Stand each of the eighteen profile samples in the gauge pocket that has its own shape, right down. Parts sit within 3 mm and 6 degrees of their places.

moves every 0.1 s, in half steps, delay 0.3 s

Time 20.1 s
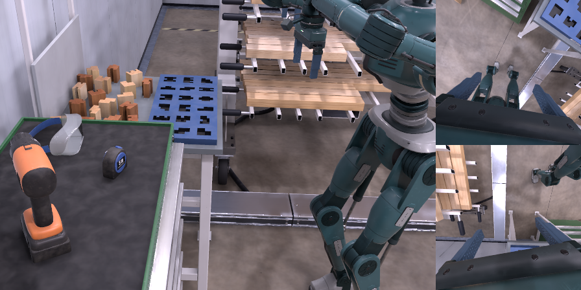C531 R577641728500600501527501404110e551596658 L568633580500600500474500596110e592583509

hold
L501500497500498500500
L503502492500496500500
L508504484500494500500
L513506473500488500500
L515508463500484500500
L517510454500480500500
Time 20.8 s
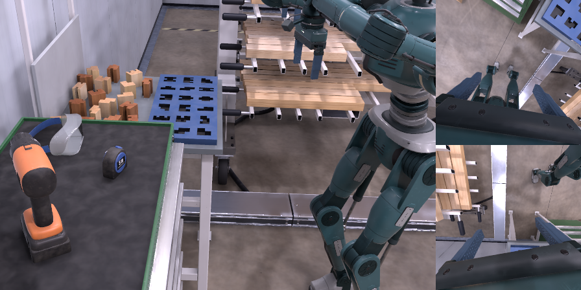C531 R577641728500600501527501404110e551596658 L569633579500600500472500596110e593583509

L522512445500476500500
L528516438500474500500
L532518432500472500500
L534516427500468500500e557508439
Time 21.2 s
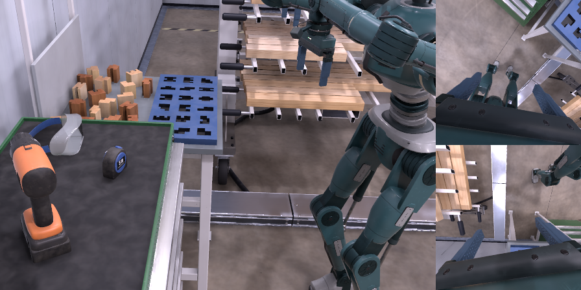C531 R577641728500600501527501404110e551596658 L572635570500600500459500591110e597584501

L535516422499466498500e565510438
L534516421499466498500e570516440
L535516418499466498500e577522441
L536518415500464500500e586524446
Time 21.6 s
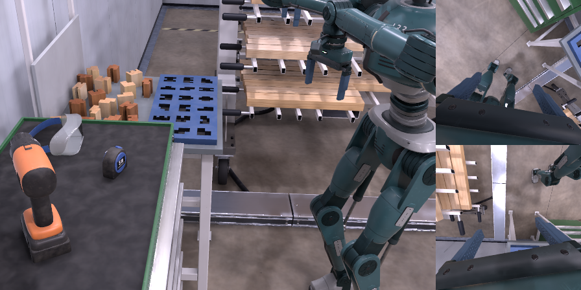C531 R577641728500600500527501404110e551596658 L580638555500600500439499579110e608586487

L534520416500464500500
L534520416499464498500
L535518418497466499500
L534518421498468501500
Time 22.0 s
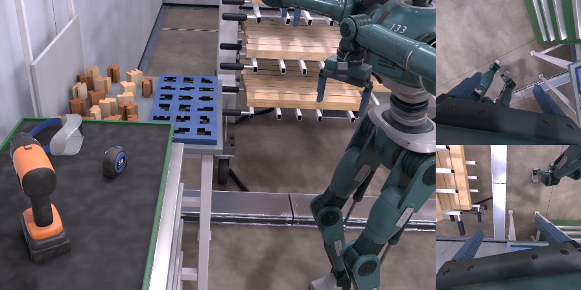C531 R577641728500600500527500404110e551596658 L588643536500600501420499559110e626591474

L532518426500468500500
L530516431499470498500
L526512437499474498500
L522510443500476500500
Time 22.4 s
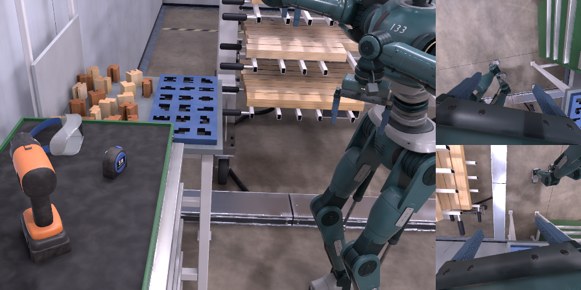C531 R577641728500600500527501404110e551596658 L596647518500600501407499537110e647599466

L519510453498478501500
L517510463497482499500
L513506473499488498500
L507504482500492500500
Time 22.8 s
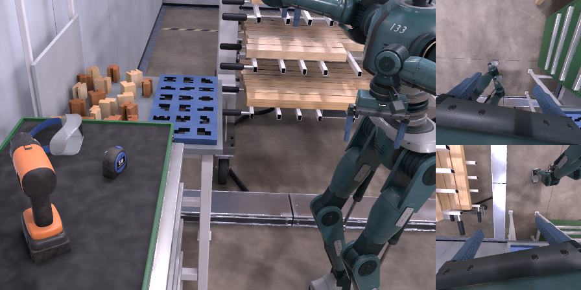C531 R577641728500600501527501404110e551596658 L601650505500600501401500517110e663606465

L504502490
hold
hold
R503500501501500497497
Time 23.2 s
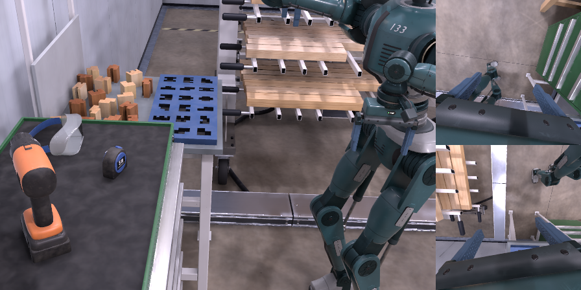C531 R577641728500600501527501404110e551596658 L604651499500600500400500508110e670608466

R518504501503502486500
R533508501504502472497
R540508503506502467500
R540504503508504466497 L500500500
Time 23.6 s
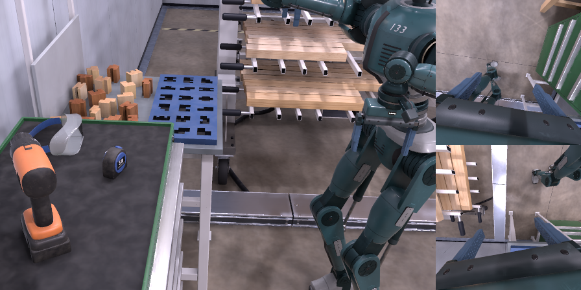C531 R578641728502600501527501404107e551596658 L604651499500600500400500508110e670608466

R540500503508504466500
R541496504508504466497
R538494503508506466500
R538492502508506466497
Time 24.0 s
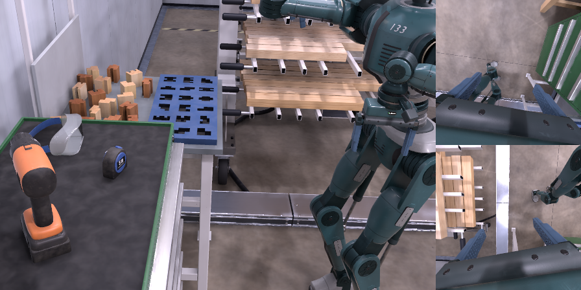C531 R586642729527596505524499403101e549605656 L604651499500600500400500509110e670608466

R535488500508504468500
R532484499510504468497
R530482498510506468500
R527478497510506468497
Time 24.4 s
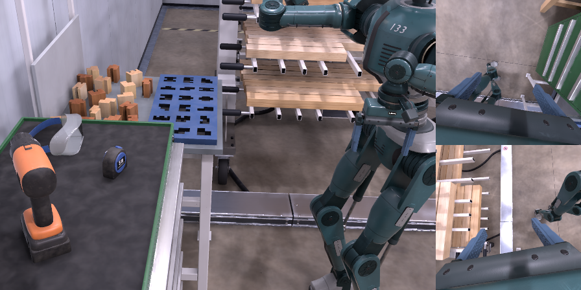C531 R595641730550586510520499402095e549615655 L604651499500600500400500509110e670608466

R525474498510506468500
R524472496510506468496
R521472493510506468500
R516472491513506469497
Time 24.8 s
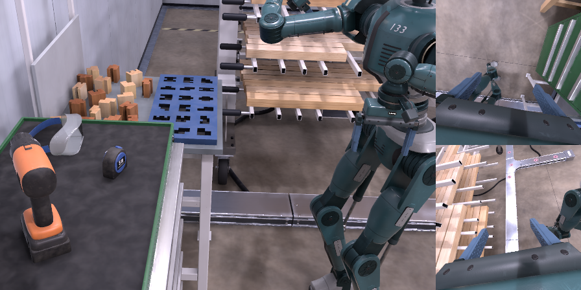C531 R601636729570570514516503401089e551625653 L604651499500600500400500509110e670608466

R513468490513504469500
R511466489513506469496
R505466487515506470500
R501468487515506470497
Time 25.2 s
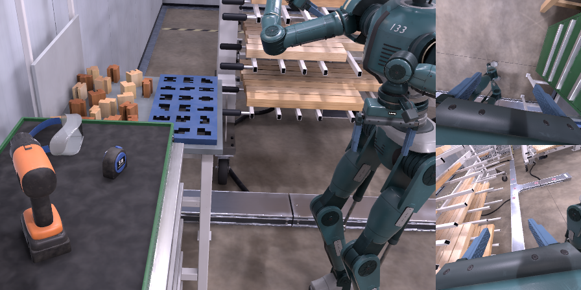C531 R605630728586549516513509401082e553635652 L604651499500600500400500508110e670608466

R497468484515506470500
R494468481515506470496
R491466480516504471500
R488466477518504471496
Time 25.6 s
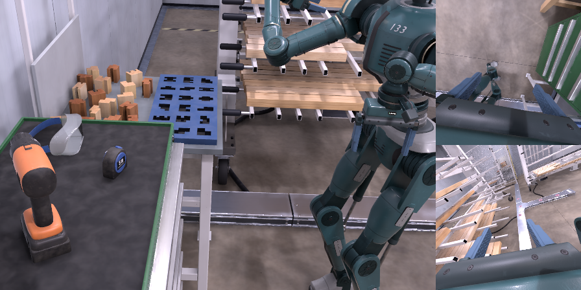C531 R606622725595526516512517402075e557645651 L604651499500600500400500509110e670608466

R485468474518506471500
R481470471519504473496
R480472467521504474500
R478474464521504474500e526530489
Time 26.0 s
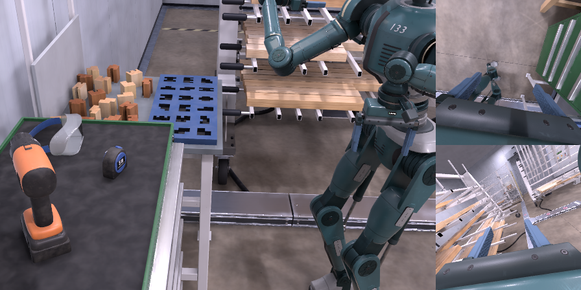C531 R604615720599502515514527405067e563654650 L604651499500600500400500509110e670608466

R476476463521502474500
R472476460521502474500
R469478457524504475500
R467484453525502477497
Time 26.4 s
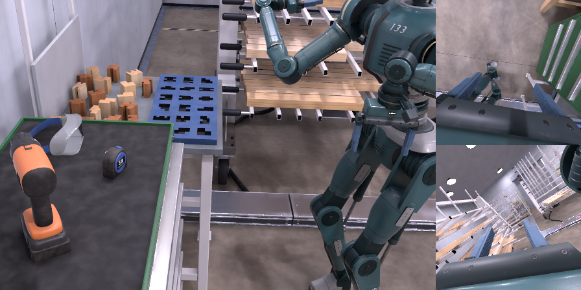C531 R599609712597480511518539410063e568661649 L604651499500600500400500509110e670608466

R466488449525500477500
R464490446526500478500
R464494441528500479500
R465498437528500479500e527520491
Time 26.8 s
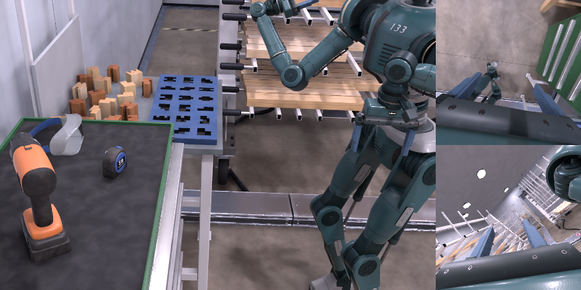C531 R592605702592460504526551418060e575668647 L604651499500600500400500509110e670608466

R468500433529500481500e525518487
R471500430530498483500
R472504427531498485500
R473510425531498487500
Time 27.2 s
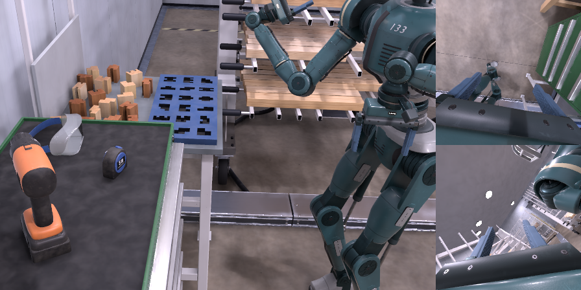C531 R584604688584446495535563430060e581673646 L604651499500600500400500508110e670608466

R472514423531496487500
R477514429530496489500
R487508458519498494500e507504495
R496502486e500498496
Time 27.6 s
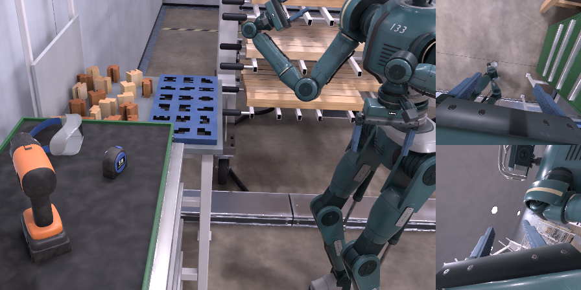C531 R578605672578440483545573448060e587677644 L604651499500600500400500508110e670608466

hold
hold
R494510466514498498500
R488520429529496497500
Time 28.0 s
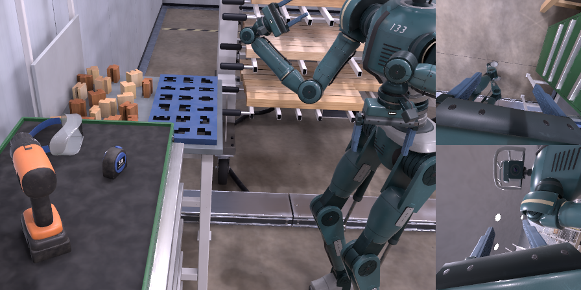C531 R576607664576439478548576457060e590678643 L604651499500600500400500509110e670608466

R486522415533494497500
R490522413534494499500
R495526415533494501500e513510525
R498528418534494503500e509510548
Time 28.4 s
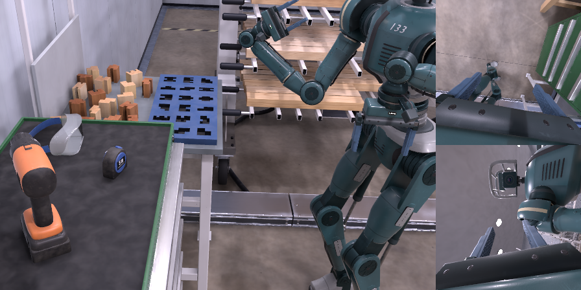C531 R574609654576442471550581469060e592679643 L604651499500600500400500509110e670608466

R500532422535494505500e504506555
R502536423534496508500e497500555
R506536428534496509500e492496558
R508536436532496510500e485488556
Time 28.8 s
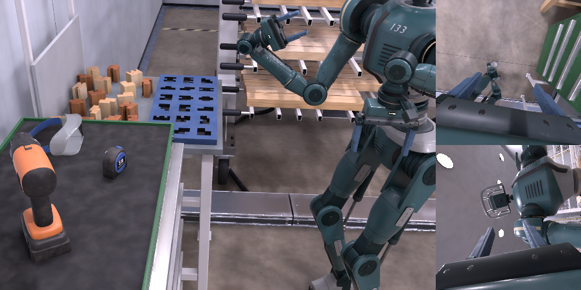C531 R573615635579451462550586494060e594680648 L604651499500600500400500509110e670608466

R507538440531496513500e478482555
R506538443532496515500e470476552
R507538445531498517500e466472549
R509538449529498518500e464468543
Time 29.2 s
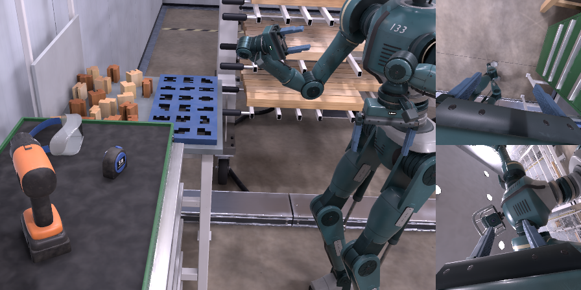C531 R575623620583468455543588517060e592680659 L604651499500600500400500509110e670608466

R507540454530498520500e463466535
R504540457528500521500e463466526
R501540461526500521500e463464520
R499540466527500523500e464462517
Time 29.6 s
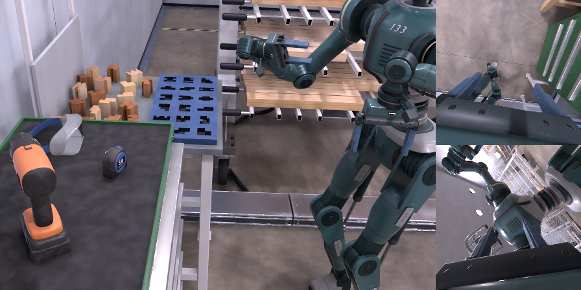C531 R577632608588490453531587539060e585674669 L604651499500600500400500509110e670608466

R498538470525500524500e465462515
R495538474525500524500e466462512
R491538478525502524500e465460510
R487536484523502525500e467458510
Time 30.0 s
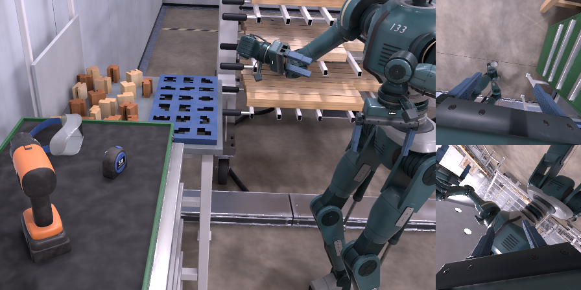C531 R577640600588514454516581556060e577666674 L604651499500600500400500509110e670608466

R483536490522502527500e467456510
R479534491522502527500e470456506
R475534493522502526500e474462500
R472532496520502526500e476462499
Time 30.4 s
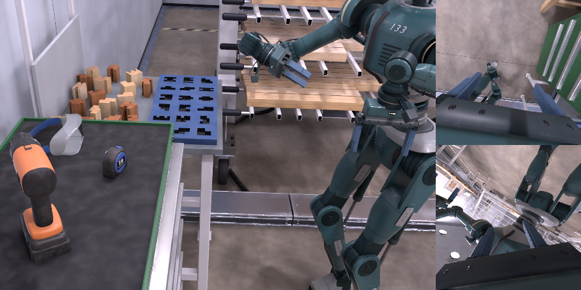C531 R575649595582539459502571571060e569657676 L604651499500600500400500509110e670608466

R470528500519502529500e477460503
R465526504519504529500e480464500
R461524506519504529500e483470496
R459522506519504529500e481464497
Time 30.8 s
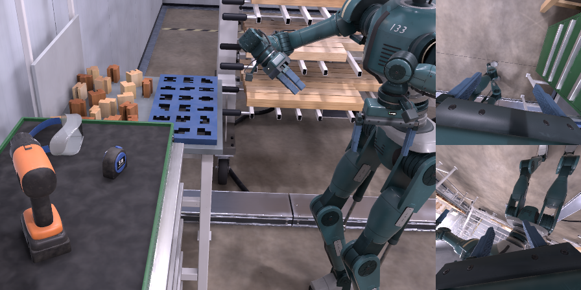C531 R569656594572561466490558581060e563648676 L604651499500600500400500508110e670608466

R457518507519504529500e480454500
R455514510519504529500
R452508514517504530500
R450506515517504530500
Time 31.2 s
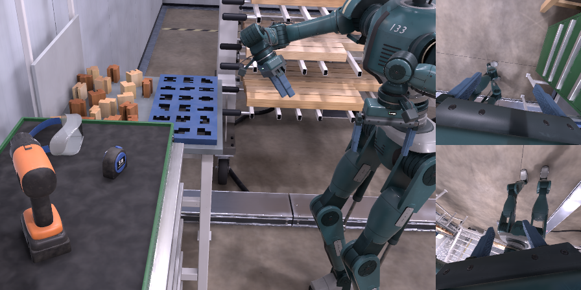C531 R561662595555580474481542589060e559640676 L604651499500600500400500509110e670609466

R447502518515504531500e489464500
R446498521515504531500e490454506
R442492522515506531500e491458504
R442486522515506531500
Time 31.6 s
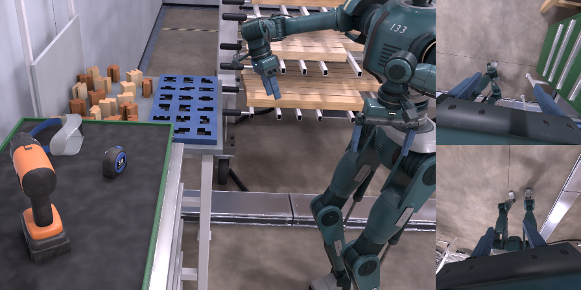C531 R550663598534593484476525594060e556633675 L604651499500600500400500509110e670608466

R443482524515506531500
R447480524514506529500e495456504
R468486516508502518500e498460510
R489494505e500484504
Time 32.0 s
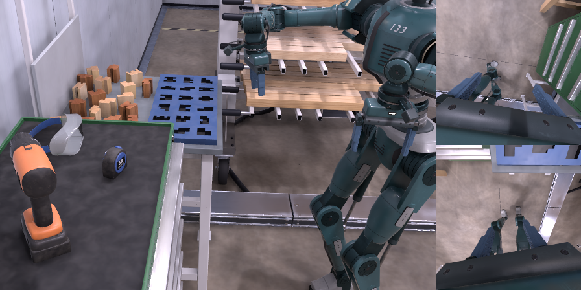C531 R537661603511599494476508597060e554624676 L604651499500600500400500509110e670609466

hold
hold
hold
hold
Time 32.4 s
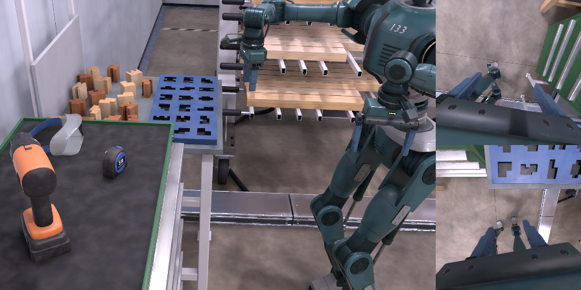C531 R531659606500600499477501597060e553618677 L604651499500600500400500508110e670609466

B503500499
B514498495
B528496489
R494504500 B541495483
B551494480
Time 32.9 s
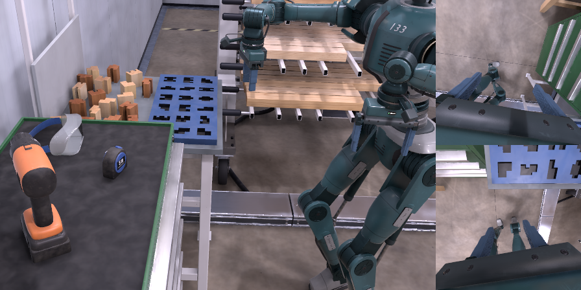C531 R531659606500600499477501597060e553618677 L603651499500600500400500509110e670608466

B556493478
B557493478
B554493479
B546494481
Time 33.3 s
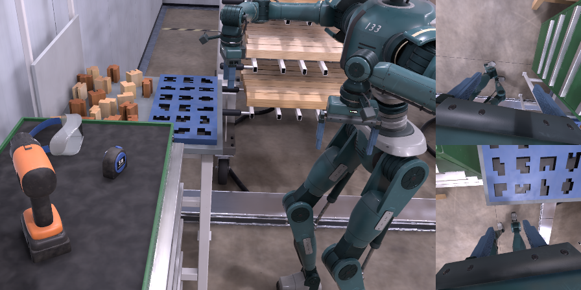C531 R512659610500600499482501598060e540618679 L578651499500600500401500514110e647608463

B536495485
B523497491
hold
B500500499
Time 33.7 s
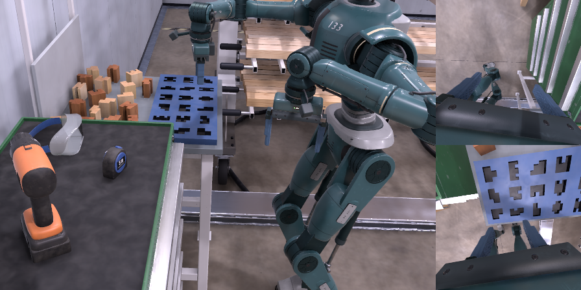C531 R489659616500600499489501599060e522618684 L549651501501600500402500520110e614608461

B500500499
B502500499
B504500499
B505500499
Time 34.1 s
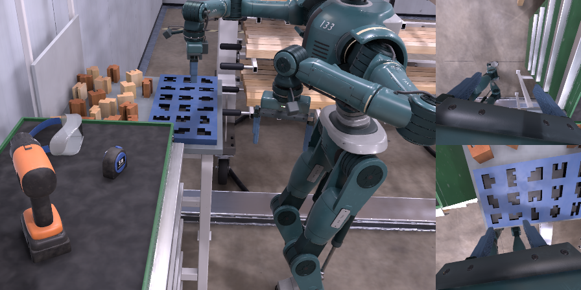C531 R486659617500600499490501599060e517618685 L544651502500600500402500521110e605608461

B505499498
B506499498
B507499497
B507499497
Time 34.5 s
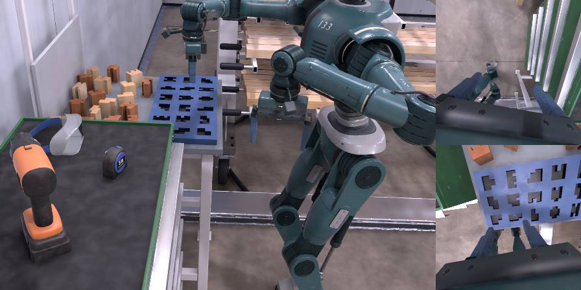C531 R484659618500600499490501600060e516618685 L542651502500600500402500522110e604608461

B508499497
B508499497
B509499496
B509499496
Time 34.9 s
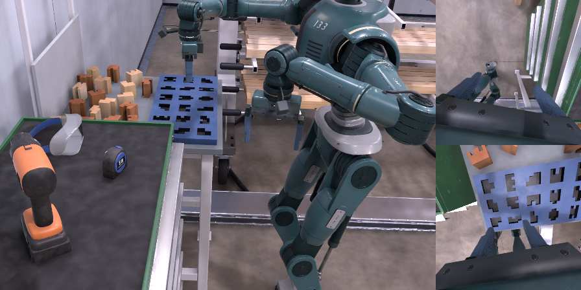C531 R482659619500600499491501600060e514618686 L538651503500600500403500523110e600608461

B510499496
B510499496
B510499496
B510499496
